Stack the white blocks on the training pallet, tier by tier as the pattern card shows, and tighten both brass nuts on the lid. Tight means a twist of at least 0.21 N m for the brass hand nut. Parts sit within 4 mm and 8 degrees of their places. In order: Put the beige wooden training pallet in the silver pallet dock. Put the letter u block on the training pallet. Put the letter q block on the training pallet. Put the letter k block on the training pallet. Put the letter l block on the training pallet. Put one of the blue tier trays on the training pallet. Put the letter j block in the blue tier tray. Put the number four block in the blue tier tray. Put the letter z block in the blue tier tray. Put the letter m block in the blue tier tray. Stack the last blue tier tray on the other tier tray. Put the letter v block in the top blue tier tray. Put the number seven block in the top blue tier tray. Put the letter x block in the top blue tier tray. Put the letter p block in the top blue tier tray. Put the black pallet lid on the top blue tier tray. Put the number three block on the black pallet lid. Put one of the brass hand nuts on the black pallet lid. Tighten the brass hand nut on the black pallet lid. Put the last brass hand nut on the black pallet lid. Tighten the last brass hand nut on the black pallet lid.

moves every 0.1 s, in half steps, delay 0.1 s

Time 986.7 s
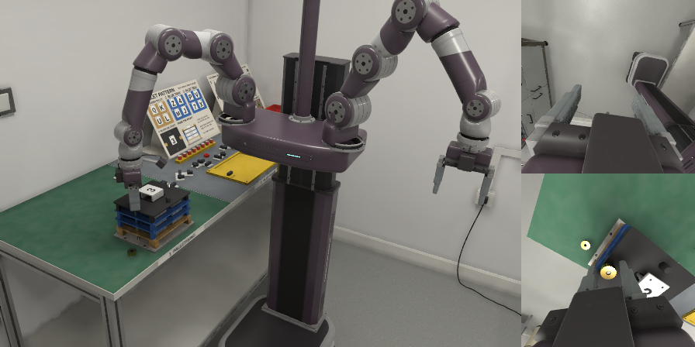C526 R408673543499600501465499594042e434554563 L625629490500600500412500548094e590524528

R500498502500438500500
R501498502500438500500
R501498502500438500500
R500500502500438500500
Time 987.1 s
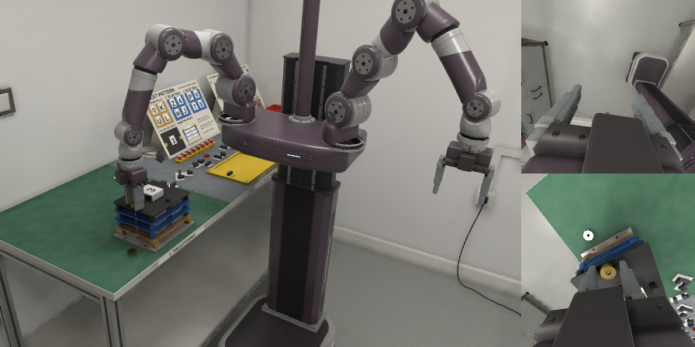C526 R408673543499600501427499568042e434554563 L625629490500600500412500548094e590524528

R500500502500448500500
R500498502500472500500
hold
hold
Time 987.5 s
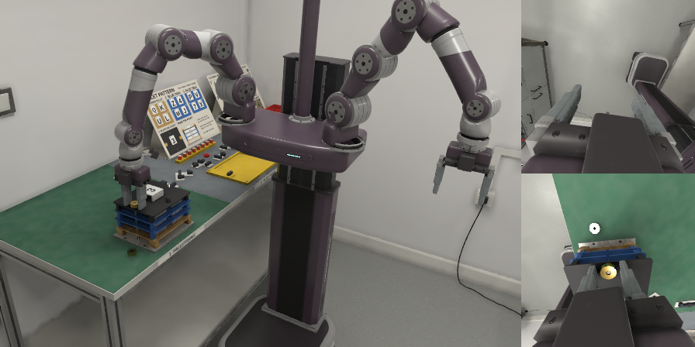C526 R408673543499600500407499538042e434554563 L625629490500600500412500548094e590524528

hold
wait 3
R500500502500500500493
hold
R501498502500500500493
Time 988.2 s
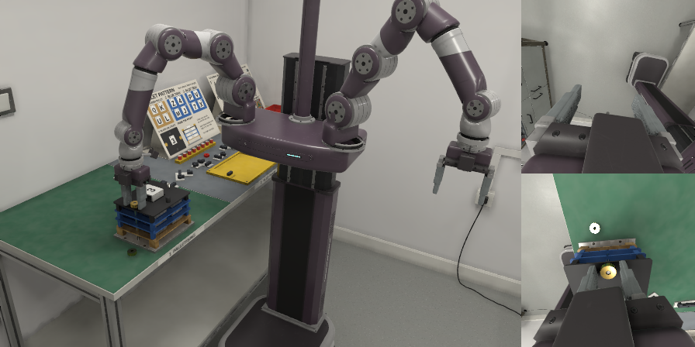C526 R408673543499600500408499538038e434554563 L625629490500600500412500548094e590524528

R501498502500500500493
R500500502500500500493
R500500502500500500493
hold
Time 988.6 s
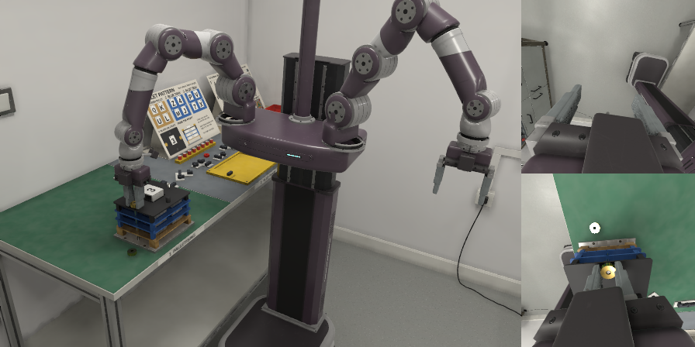C526 R408673543499600501408499538026e434554563 L625629490500600500412500548094e590524528

hold
R500500502500500500493
R500500502500500500504
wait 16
R500498502500512500500
R500498502500544500500
R500498502500570500500
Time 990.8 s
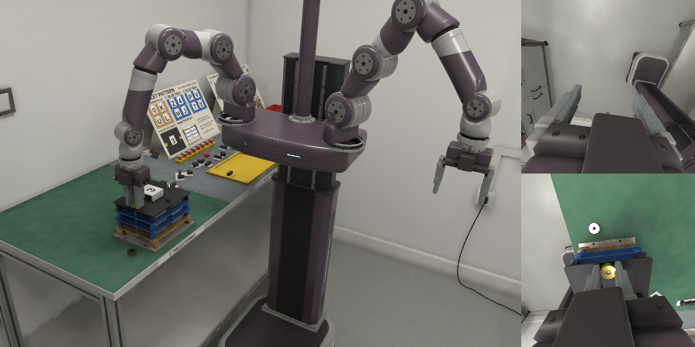C526 R408673543499600501411499545026e434554563 L625629490500600500412500548094e590524528

R500498502500578500500
R500498502500580500500
R500498502500580500500
R500498502500580500500
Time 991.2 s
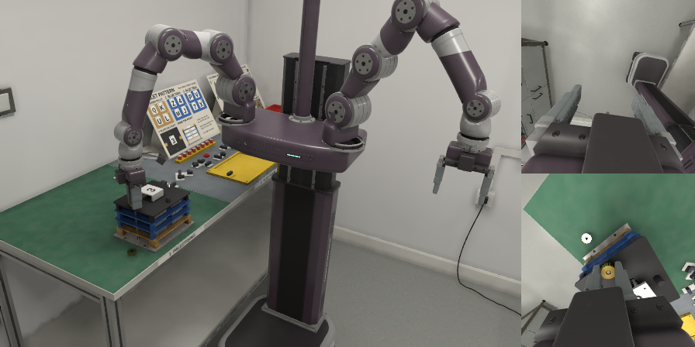C526 R408673543500600501451499587026e434554563 L625629490500600500412500548094e590524528

R500498502500580500500
R500498502500580502500
R500498502500580502500
R500498502500580500500
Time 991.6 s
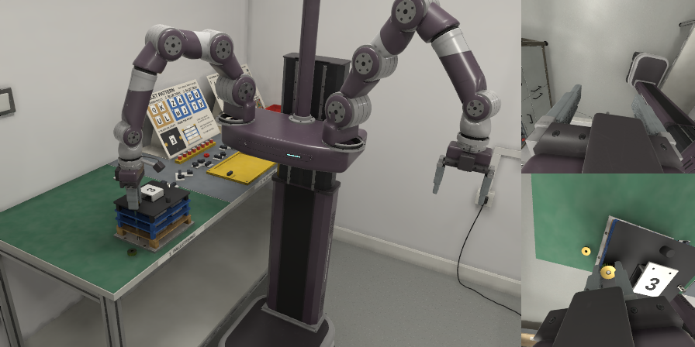C526 R408673543500600501515499599026e434555563 L625629490500600500412500548094e590524528

R500498502500580500500
R500498502500578500500
R500498502500578500500
R500498502500580500500
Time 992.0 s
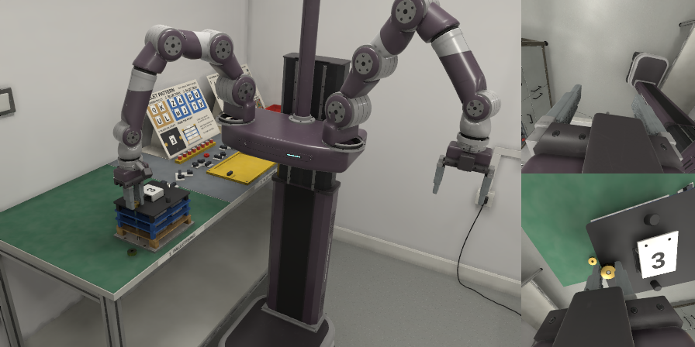C526 R409673543501600501562499578026e434555563 L625629490500600500412500548094e590524528

R500498502500580500500
R500498502500580502500
R500498502500580502500
R500498502500580500500
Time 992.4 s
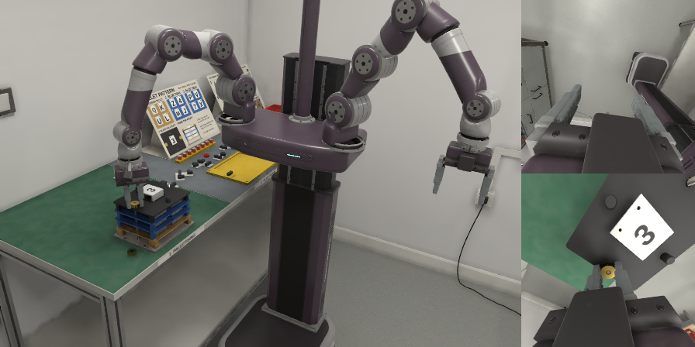C526 R409673543501600501596499529026e433555563 L625629490500600500412500548094e590524528

R500500502500580500500
R500500502500580500500
R500500502500568500500
R500498502500536500500
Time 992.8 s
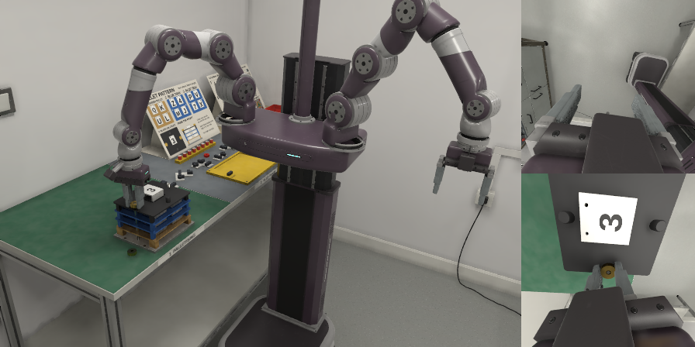C526 R408674543501600500596499471026e433555563 L625629490500600500412500548094e590524528

hold
hold
R500498502500500500516
hold
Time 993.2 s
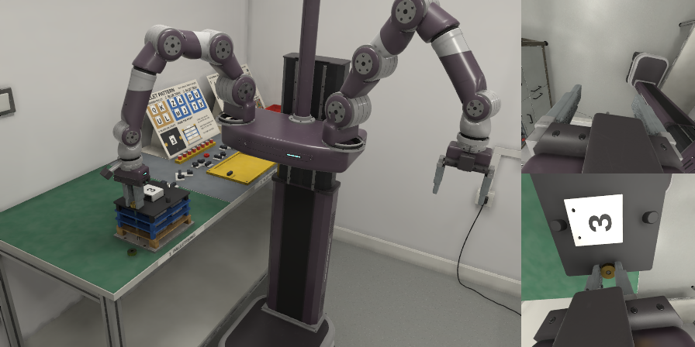C526 R408674543501600500592499462026e433555563 L625629490500600500412500548094e590524528

hold
hold
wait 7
R501500502500490500500
R501500502500466500500
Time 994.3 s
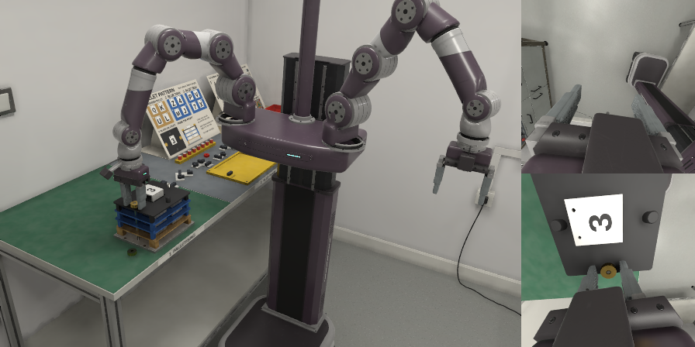C526 R408673543501600500593499463042e433555563 L625629490500600500412500548094e590524528

R501498502500446500500
R500498502500440500500
R500498502500438500500
R500500502500438500500
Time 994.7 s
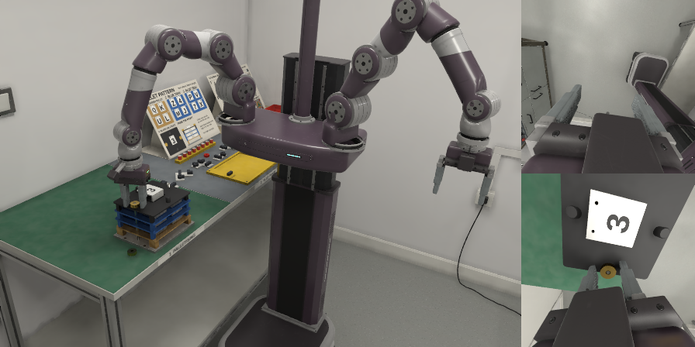C526 R409673543501600501600499495042e434555563 L625629490500600500412500548094e590524528

R500500502500438500500
R499498504500438500500
R499498504500438500500
R500498502500440498500
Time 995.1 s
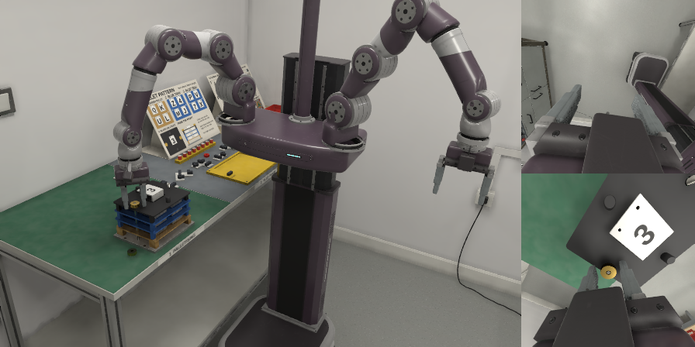C526 R408674543500600501591499541042e434555563 L625629490500600500412500548094e590524528

R501500502500440498500
R500500502500438500500
R500498502500438500500
R500498500498438500500
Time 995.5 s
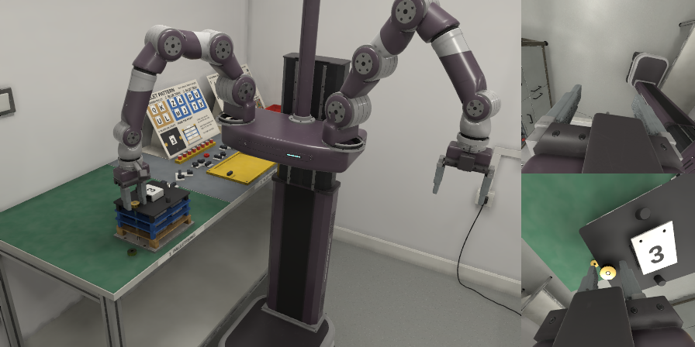C526 R408674543500600502559499581042e434555563 L625629490500600500412500548094e590524528

R502498500498438500500
R501498502500438500500
R499498504500438500500
R500500502500438500500
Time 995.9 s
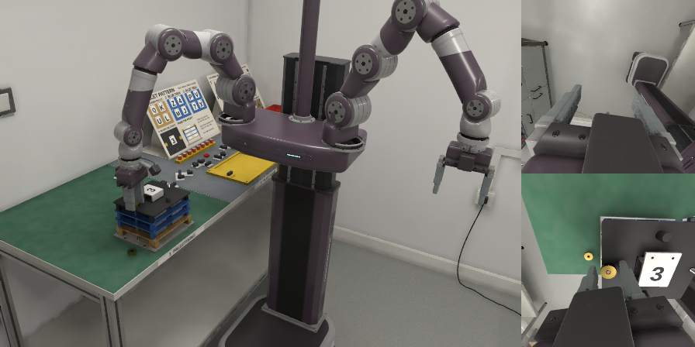C526 R409673543500600501522499598042e434554563 L625629490500600500412500548094e590524528

R500500502500440500500
R500500502500440500500
R500498502500438500500
R500498502500438500500
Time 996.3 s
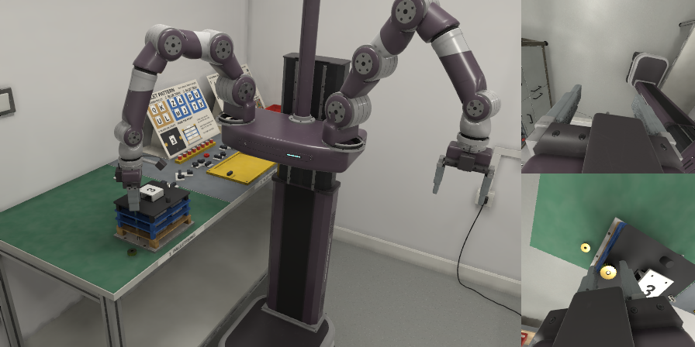C526 R408674543499600501477499597042e434554563 L625629490500600500412500548094e590524528

R500498502500438500500
R500500502500438500500
R500500502500438500500
R500498502500438500500
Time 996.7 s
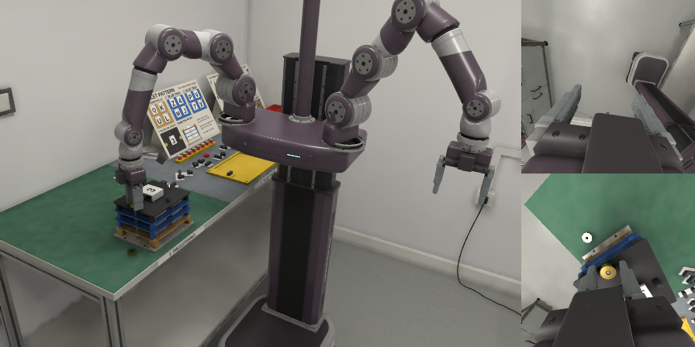C526 R408674543499600500435499576042e434554563 L625629490500600500412500548094e590524528

R500498502500440500500
R500498502500448500500
R501498502500472500500
R501498502500492500500
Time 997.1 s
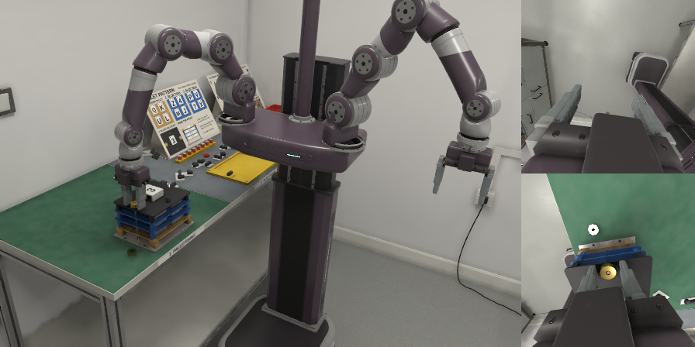C526 R408674543499600500409499541042e434554563 L625629490500600500412500548094e590524528

hold
R500500502
hold
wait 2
R500498502500500500493
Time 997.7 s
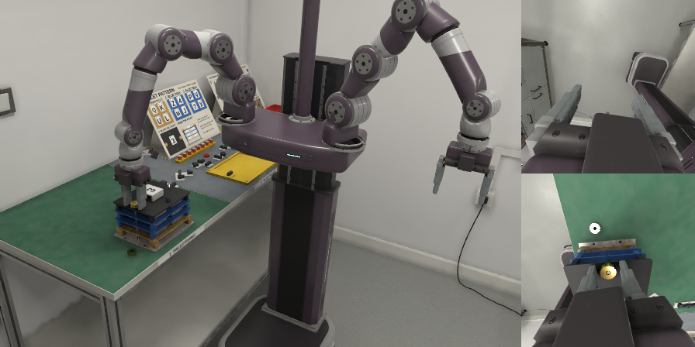C526 R408674543499600500408499538042e434554563 L625629490500600500412500548094e590524528

hold
R500498502500500500493
hold
R500500502500500500493
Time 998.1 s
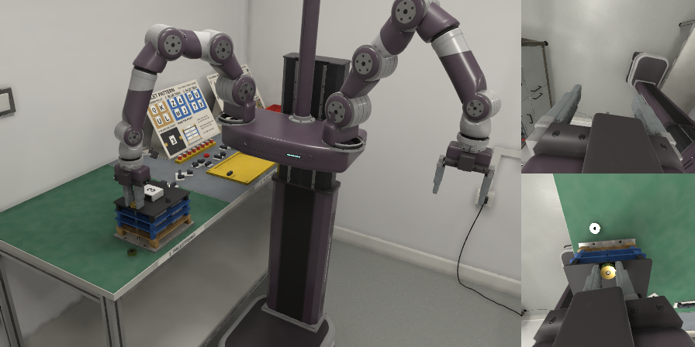C526 R408673543499600500407499538028e434554563 L625629490500600500412500548094e590524528

hold
hold
R500500502
R500500502500500502493
R500500502500500502504
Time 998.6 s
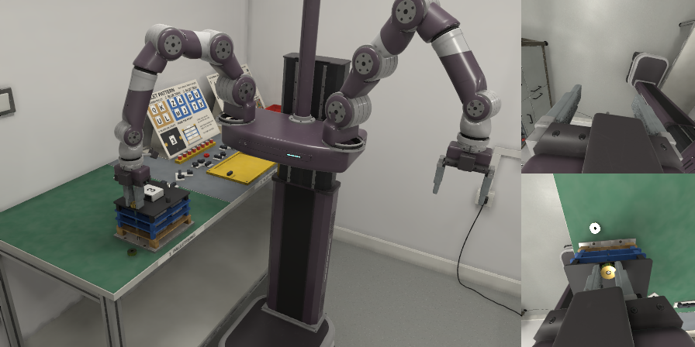C526 R408673543499600500407499538026e434554563 L625629490500600500412500548094e590524528

hold
R500500502500500500500
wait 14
R500498502500512500500
R500498502500544500500
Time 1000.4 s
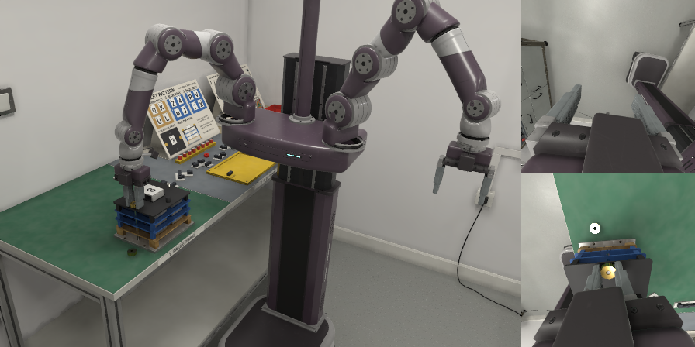C526 R408673543499600500408499539026e434554563 L625629490500600500412500548094e590524528

R500498502500570500500
R500498502500578500500
R500498502500578500500
R500498502500580500500
